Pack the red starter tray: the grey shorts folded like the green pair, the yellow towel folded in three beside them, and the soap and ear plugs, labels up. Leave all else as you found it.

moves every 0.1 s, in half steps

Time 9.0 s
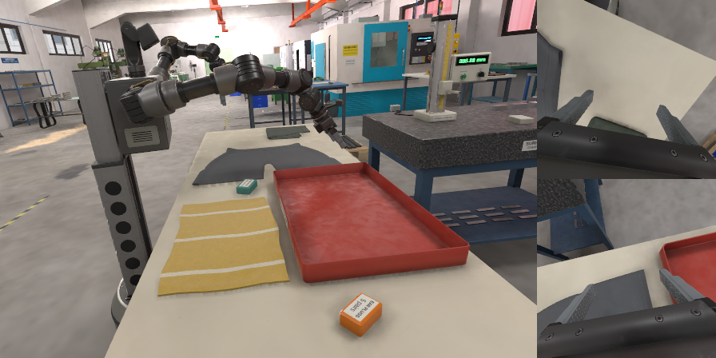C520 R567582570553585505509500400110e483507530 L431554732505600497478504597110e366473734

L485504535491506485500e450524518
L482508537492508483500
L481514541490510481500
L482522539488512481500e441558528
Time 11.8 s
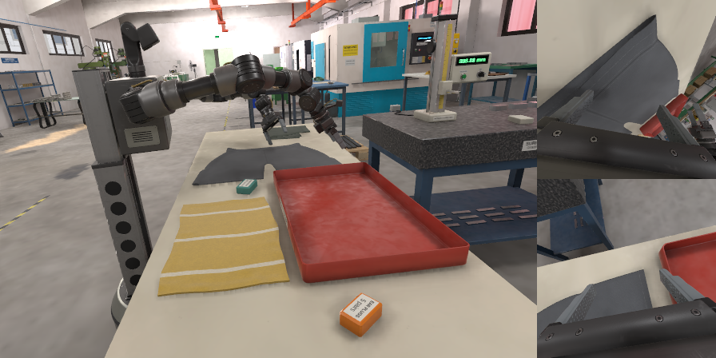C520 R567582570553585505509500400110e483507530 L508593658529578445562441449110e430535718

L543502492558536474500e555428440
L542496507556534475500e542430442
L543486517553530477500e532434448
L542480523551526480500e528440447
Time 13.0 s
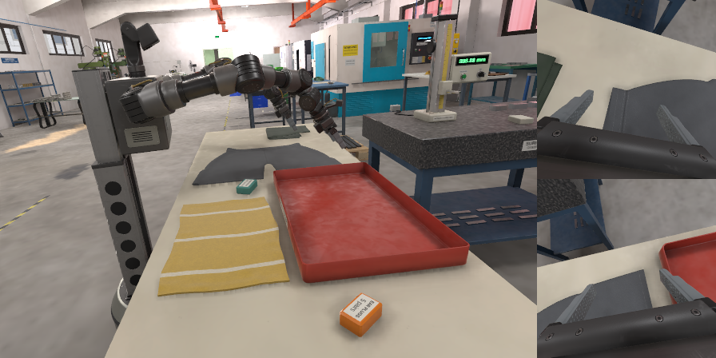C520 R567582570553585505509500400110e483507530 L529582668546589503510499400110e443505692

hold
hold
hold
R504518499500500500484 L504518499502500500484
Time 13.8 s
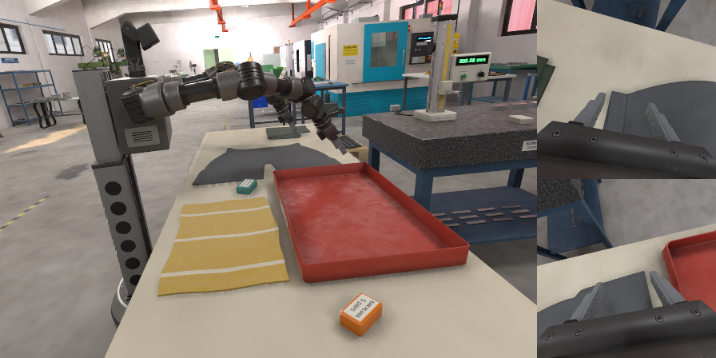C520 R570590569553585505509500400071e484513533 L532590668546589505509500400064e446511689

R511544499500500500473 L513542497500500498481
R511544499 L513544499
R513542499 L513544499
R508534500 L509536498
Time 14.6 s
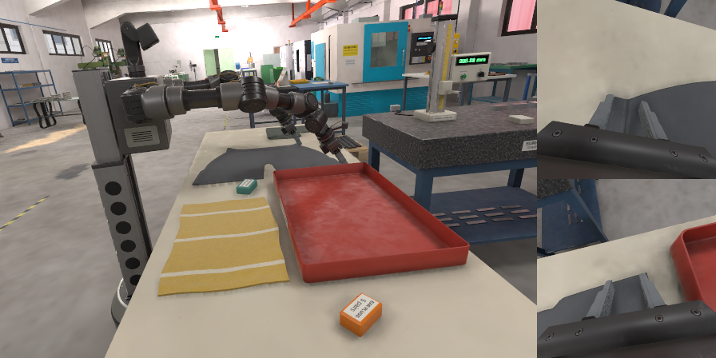C520 R572604569553585505509500400044e485525537 L535604667547588505509500400045e449522685

L500504500
hold
hold
hold
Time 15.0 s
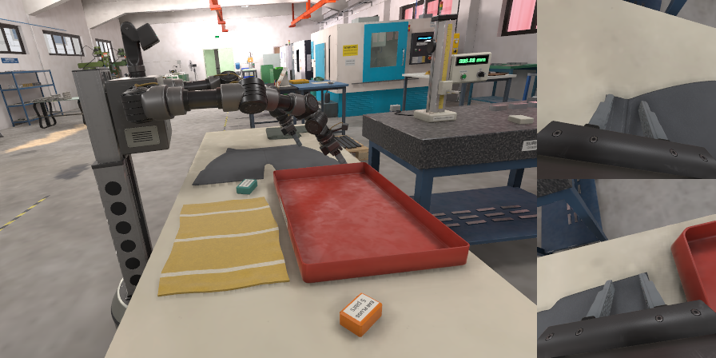C520 R573605569553585505509500400044e485525538 L535605667547588505509500400045e448522685

hold
R500502500 L500502500
R500504500 L500504500
R500506500 L500506500
R502506500 L502506500
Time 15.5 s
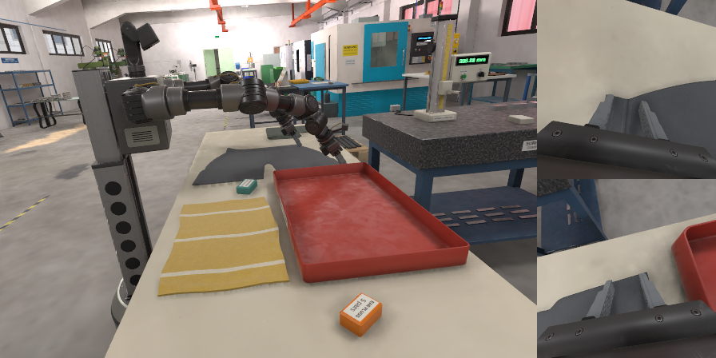C520 R573605569553585505509500400044e485526538 L535605667547588505509500400045e449522685

R500506500 L502506500
R500506500 L500506500
L500506500
hold
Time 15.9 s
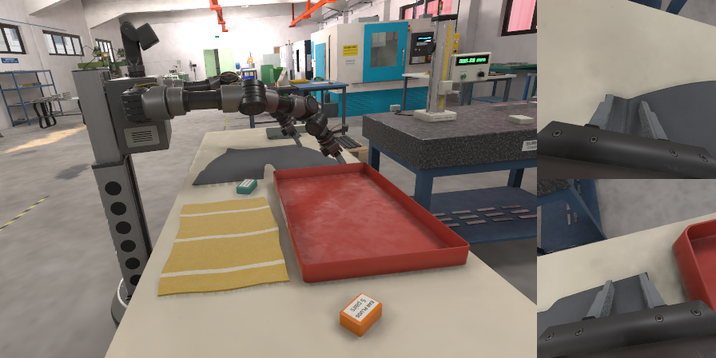C520 R573606569553585505509500400044e484527538 L535606667547588505509501400045e449523684

hold
R500504502500500500496 L500506498500500502495
R501504504500500500490 L501506496498500501490
R500504506 L501506494
R500504506500500500495 L500506494500500500490
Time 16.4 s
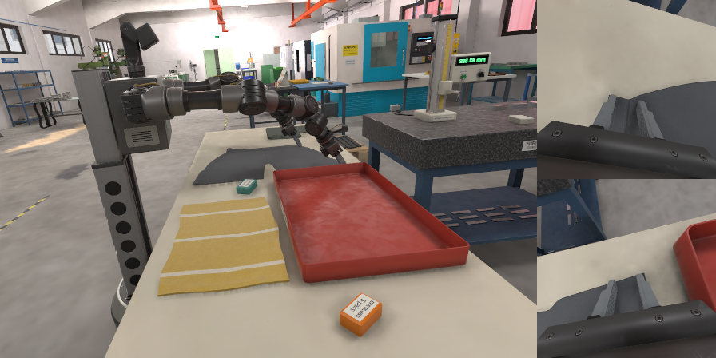C520 R573606570553585505509500400034e484527539 L536606667547588505510500400037e449523684

R499504506 L500506494500500500495
R500504506502500500495 L500506494500500500490
R500504506 L501506494
R500504506500500502495 L501506494500500502496
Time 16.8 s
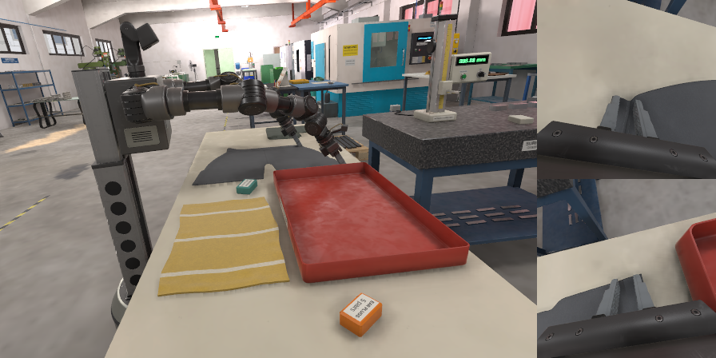C520 R573606571553585505509500400025e484527539 L536606666547588505510501400025e449523683

R500504506 L501506494
R500504506500500500495 L501506494500500502494
hold
R499504504500500500495 L500506494498500500495
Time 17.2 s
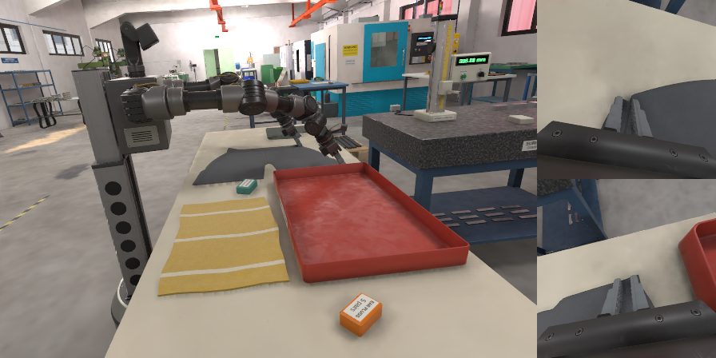C520 R573606572553585505509500400015e484527540 L536606665547588505510501400015e449523682

R501504504
R500504506500500500497 L501506496500500500496
R500504506 L501506494
R501504504500500502495 L501504494500500502495
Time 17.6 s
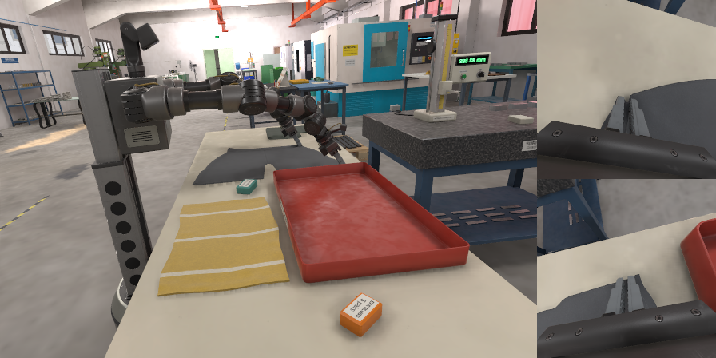C520 R572606573553584505509500400007e484527541 L536606664547588505510500400010e449523682

R501504504 L501504494500502502495
R500504506 L501506494
L501506496500500500500
hold
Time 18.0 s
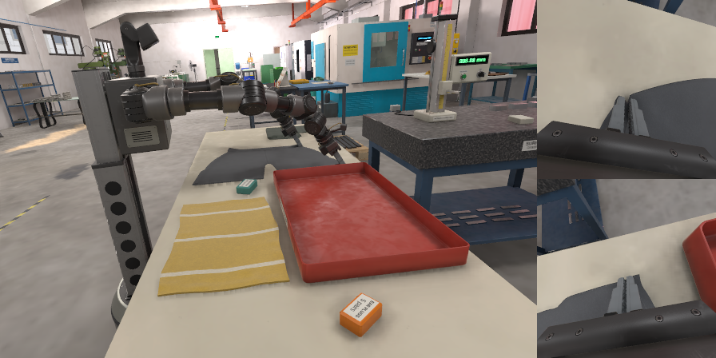C520 R572606574553585504509499400003e484528543 L536606663547588505509500400009e450523681

hold
hold
hold
R490482499502500499500 L495494497498500500500
R477460500 L490482498499500498500
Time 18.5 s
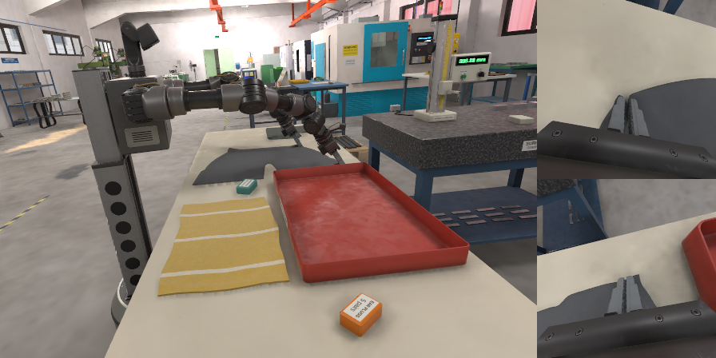C520 R571604574553584505509500400003e484526541 L535605663548588504510500400009e449523682

R469442498501500496500 L488472499501500496500
R465438501 L485468502501500494500
R463434501501500496500e493436455 L483466502501500494500
R461434500501500496500 L485468502500500494500
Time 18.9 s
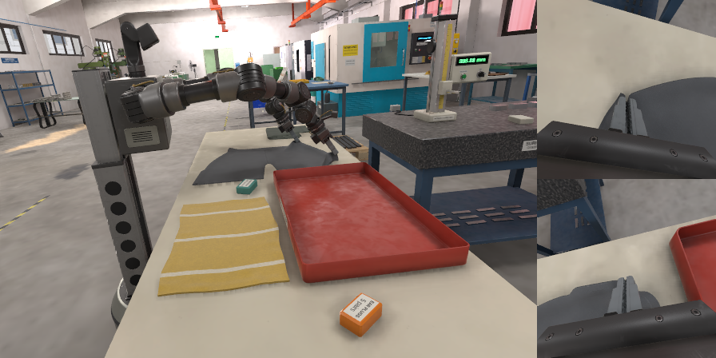C520 R564591574556583505509500400003e484514530 L532598663551586505510500400005e447518688

R457430499501500496500 L485464500500500494500e485466525
R455428499501500496500 L481464501501500494490
R455426499499500496500 L481462501501500494500
R455426499499500496500 L481464503500500494500
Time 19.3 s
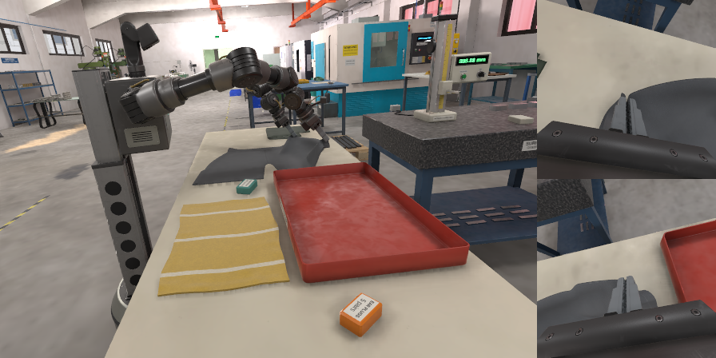C520 R554576574559581506510500400003e481502522 L529591663555583505510500400005e444511693

R452428502501500496500 L483464502500500494500
R452430500501500496500 L481466501502500492500
R452432500501500496500 L482466499502500492500
R453436498499500496500e479450486 L481468501501500494500
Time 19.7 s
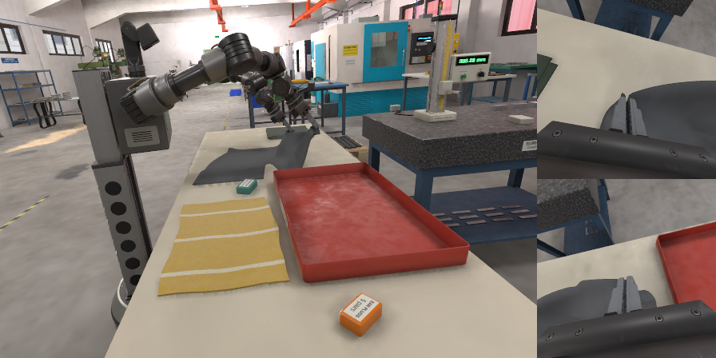C520 R546563574561579506510500400003e478492517 L525585663559581506510500400005e441507697

R454440501499500496500e478450490 L481470501500500494500
R454444501499502496500 L481472503500500494500
R456450501501502496500 L483476502501500494500
R459454500501500496500 L485476500501500494500
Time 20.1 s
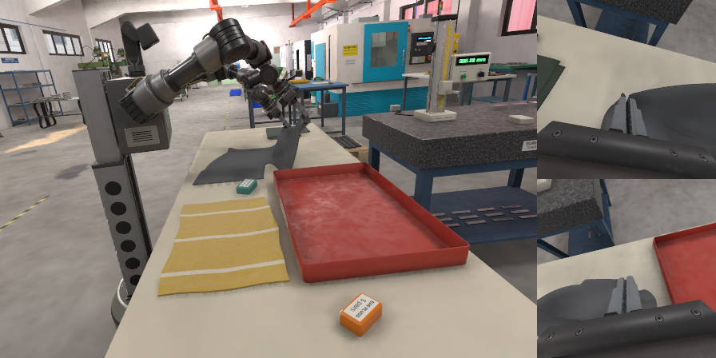C520 R535550574565576506509500400003e473482514 L521578664563577506509500400005e438503701

R464460497 L485480500501500494500
R465462499500500498500 L485482500501500494500
R467468502500500498500e477464500 L487486501501500494500
R471476501499500498500e474458506 L489488503
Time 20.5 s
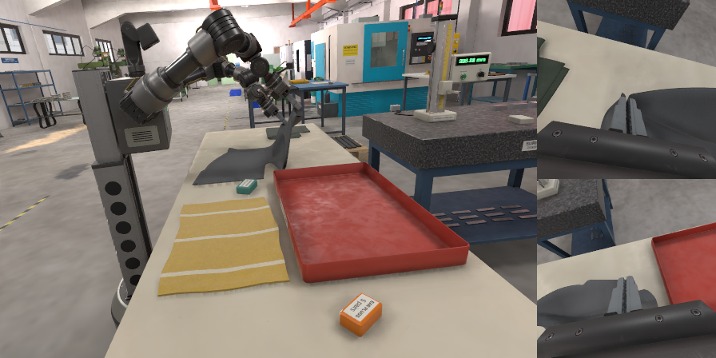C520 R528543574566575507510500400003e469476513 L519575664566575506509500400005e436501704

R484484500499500498500e482470506 L491492502
hold
L500500498500500500500
L502502499
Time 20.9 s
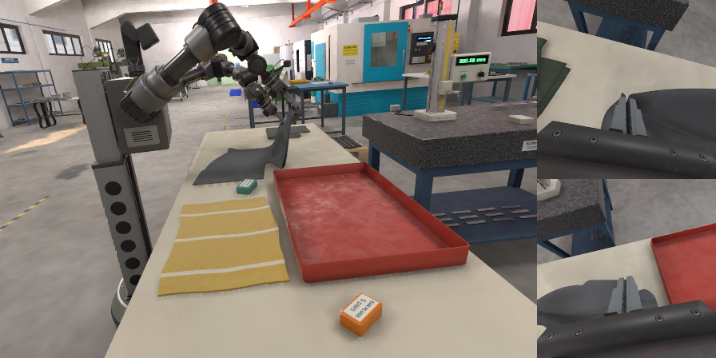C520 R527542574567574506510500400003e467472513 L518574664566575506510500400005e436500704

hold
B495500500
B484500500
B469500500
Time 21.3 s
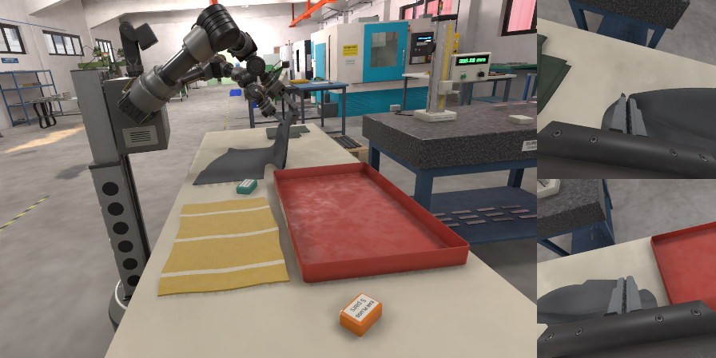C520 R525543574566575506510500400003e464472513 L516575664566575506510500400005e433500704

L492492498500500498500 B457500499
B446500498
R488492497 L490492497 B441500498
B436500499
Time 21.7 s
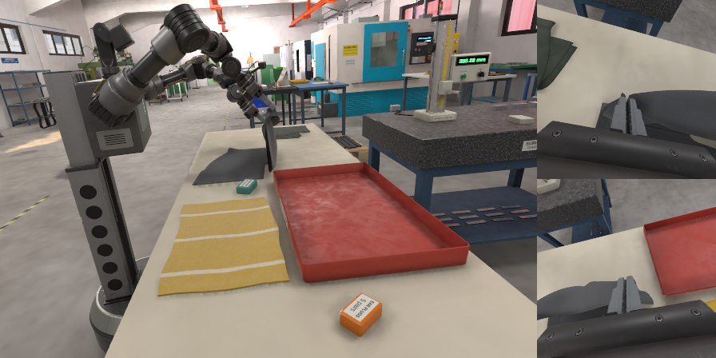C520 R500542567567574506510500400003e444472508 L492574657567574506510500400005e413500699

B436500499
B439500499
B446500500
B457500500
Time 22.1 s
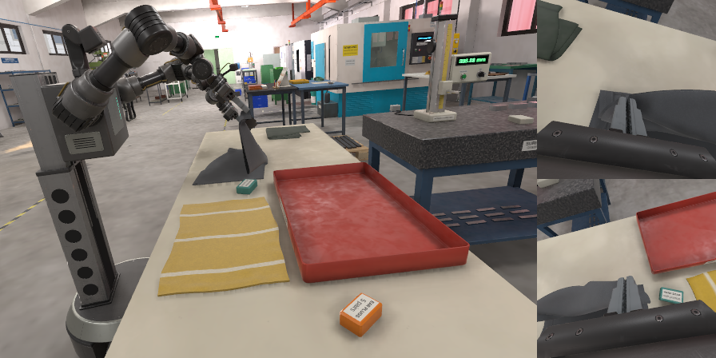C520 R478541561567574506510500400003e420472501 L470574652567574506509500400005e388500692

B469500500
B483500500
hold
hold
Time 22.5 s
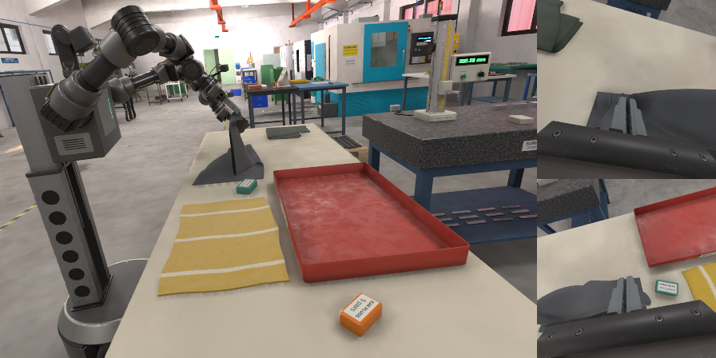C520 R471542559567574506509500400003e411472499 L462574649567574506509500400005e380500690

hold
hold
hold
hold
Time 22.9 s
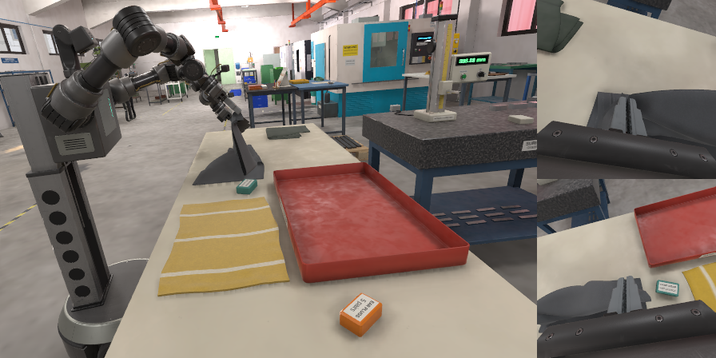C520 R471542560567574506510500400003e411472499 L462574650567574506509500400005e380500690

hold
hold
hold
hold
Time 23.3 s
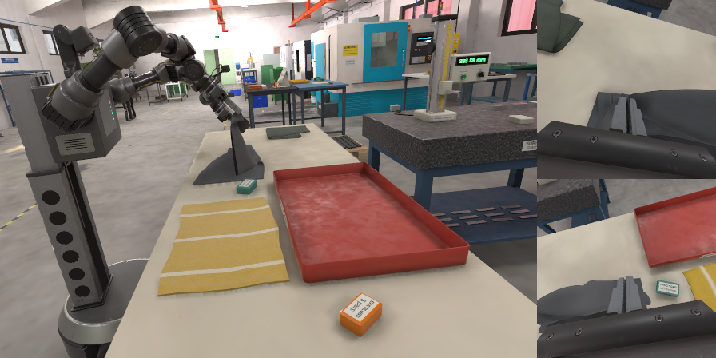C520 R471542560567574506510500400003e411472499 L462574650567574506510500400005e380500690

hold
hold
hold
hold
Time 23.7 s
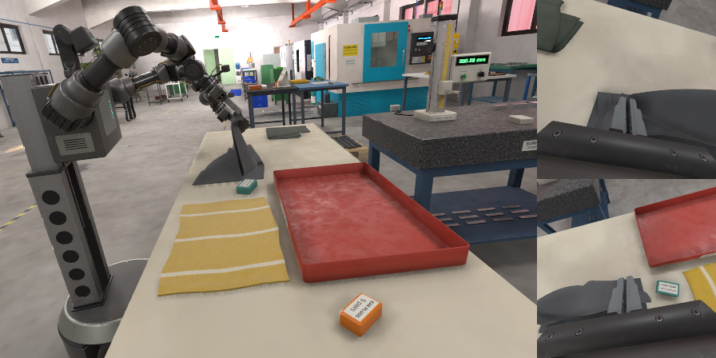C520 R471542560567574506510500400003e411472499 L462574650567574506510500400005e380500690

hold
hold
hold
hold
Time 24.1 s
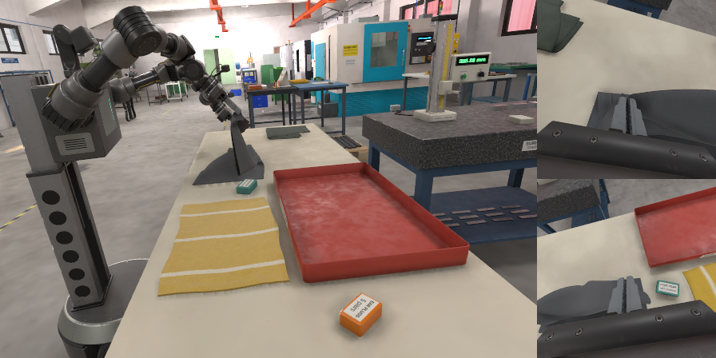C520 R471542560567574506510500400003e411472499 L462574650567574506510500400005e380500690

hold
hold
hold
R520494503501500490500 L517490504501500490500
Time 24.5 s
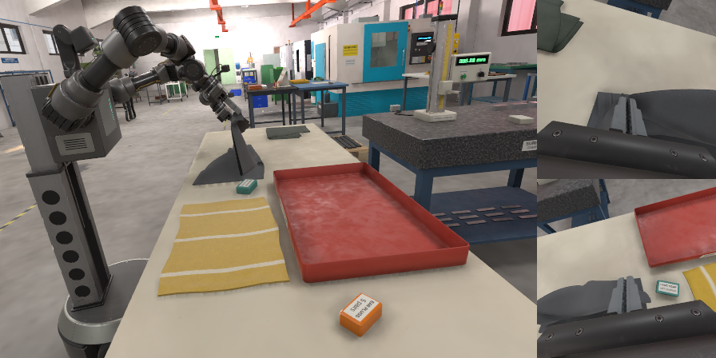C520 R471542560567574506510500400003e411472499 L462574650567574506510500400005e380500690

R539490508503500482500 L537482509503500482500
R549490510502500478500 L546480514504500478500
R551490509502500478500 L547480512502500478500
R551488509502500476500 L547478512502500476500
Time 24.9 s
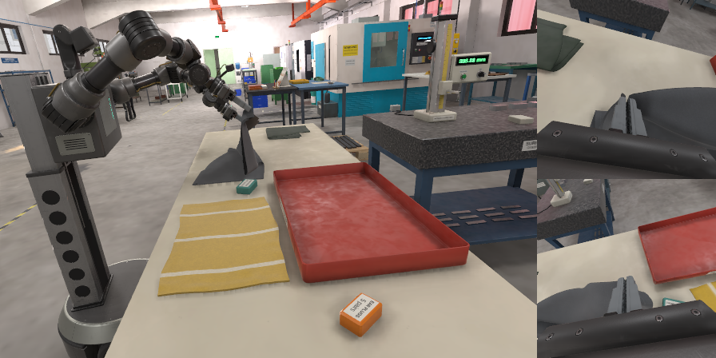C520 R480540562576564507510499400003e414475501 L471570652576564507509500400005e380502691

R547486508504500476500 L545478511502500476500
R547488510504500476500 L544478513502500476500
R549490509502500476500 L545478511502500476500
R551490509502500476500e512516511 L547478512502500476500
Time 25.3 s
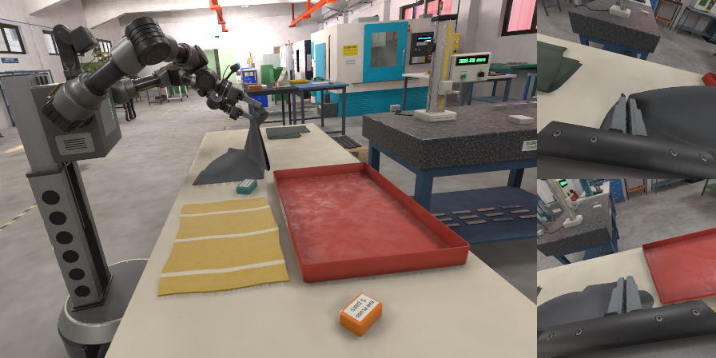C520 R492538564587549508509500400003e416479503 L482565655587549508510500400005e381506692

R549490509502500476500 L545480511502500478500
R547486510502500476500 L545480511502500478500
R547488510502500478500 L545480511502500476500e508514492
R547488510504498478500 L545480511502500476500
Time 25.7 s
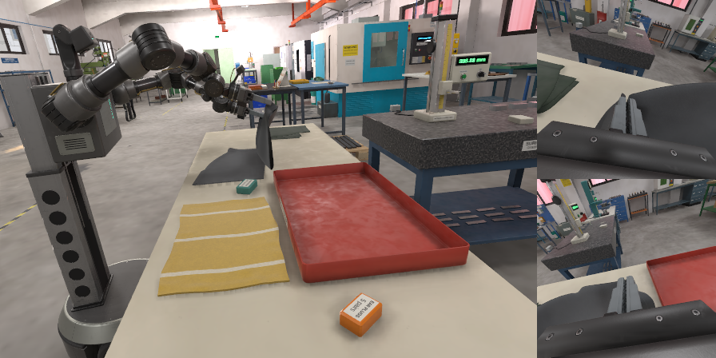C520 R501535566593536508509499400003e419483505 L490562657593536509510500400005e382509691

R546490508504498478500 L541480510504500478500
R528494503502500484500 L525486506502500486500
L510494502
R498498500 L498498500500500498500
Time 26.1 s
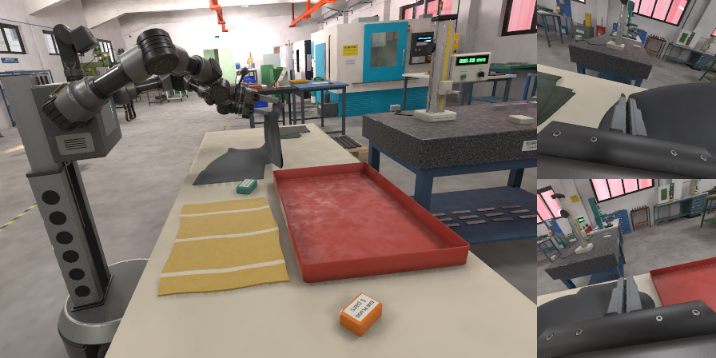C520 R508534567596526509509500400003e420486506 L496559658596526509510500400005e383512690

L496498499
hold
R500500500
hold
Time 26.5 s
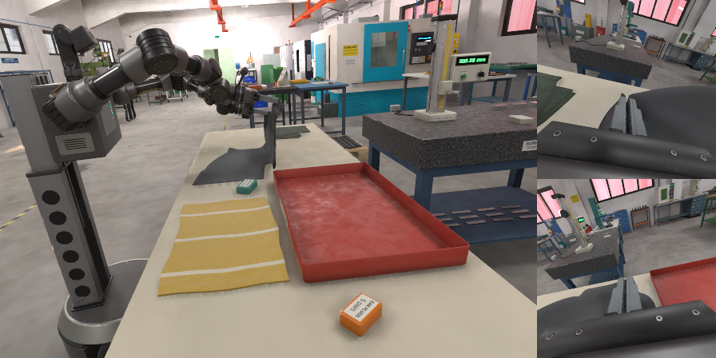C520 R507534567596526509510500400003e420486506 L496559658596526509510500400005e383512690

hold
hold
hold
hold
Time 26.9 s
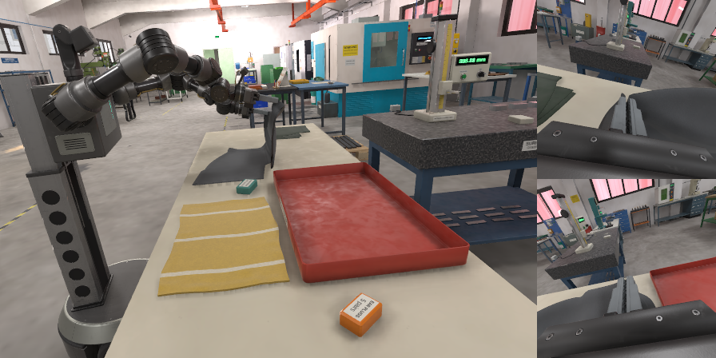C520 R507534567596526509510500400003e420486506 L496559658596526509510500400005e383512690

hold
hold
hold
hold
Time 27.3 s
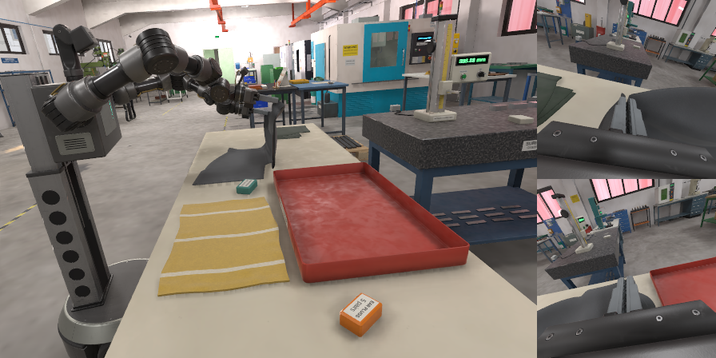C520 R507534567596526509510500400003e420486506 L496559658596526509510500400005e383512690

hold
hold
hold
hold
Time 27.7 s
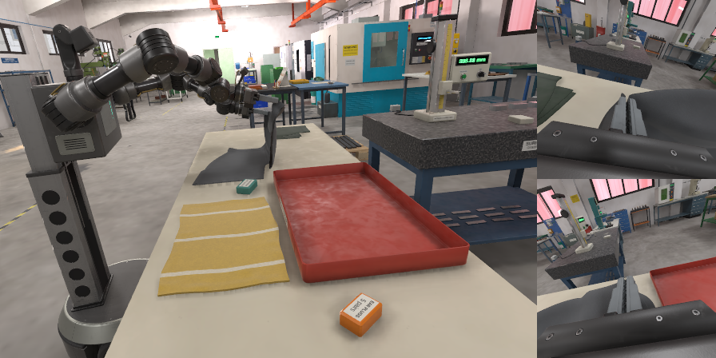C520 R507534567596526509510500400003e420486506 L496559658596526509510500400005e383512690

hold
hold
hold
hold
hold
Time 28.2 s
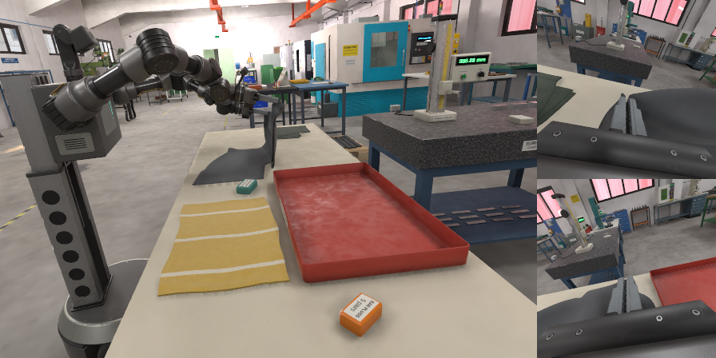C520 R507534567596526509510500400003e420486506 L496559658596526509510500400005e383512690

hold
hold
hold
hold
R482516497500498500500 L484516500
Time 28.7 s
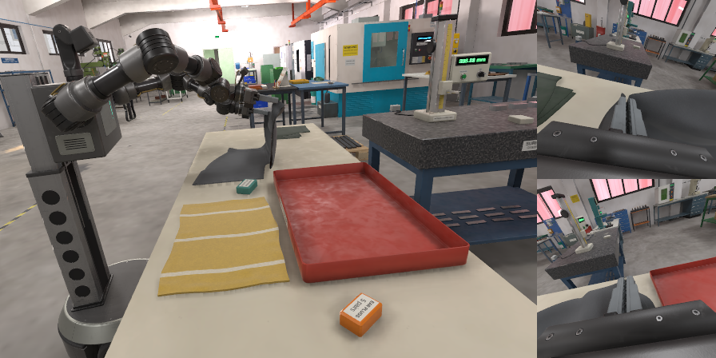C520 R507534567596526509510500400003e420486506 L496559658596526509510500400005e383512690

R464532495500494500500 L468534498
R456540495500494500500 L461542498
R457538497500494500500e507528471 L461540498
R457538497500494500500 L461542498
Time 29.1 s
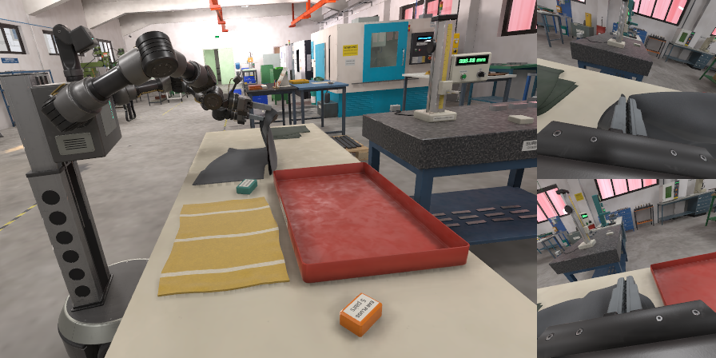C520 R500541566596526513513500401003e421489502 L490566658596526509510500400005e382514693

R460540496500494500500 L461544498e491528518
R458538495500494500500 L462544496e488536522
R457540497500494500500 L461542498e489534520
R458538495500494500500 L461540498e489532518
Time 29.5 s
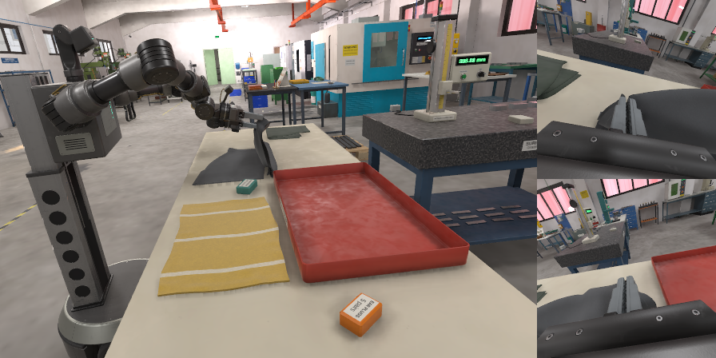C520 R490550565595526517518500402003e422494498 L481576657596526509510500400005e379521697

R458540495500492500500 L462542496e490536516
R456540495500492500500 L462544496e489544518
R460538496500494500500 L466538497e486542515
R474524497 L476524498e491528510
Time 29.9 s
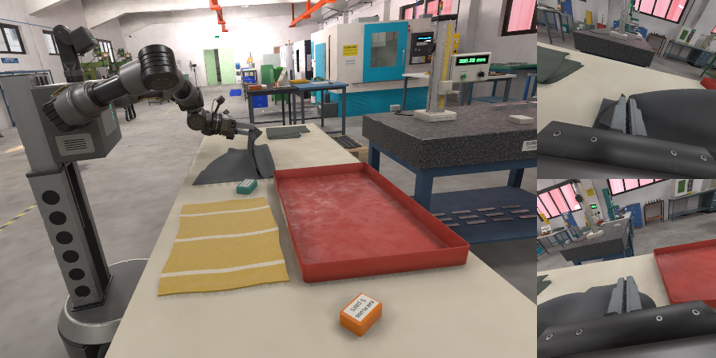C520 R483557564594526522522500403003e423497495 L474584657596526509510500400005e377529701

L491508502
hold
hold
hold
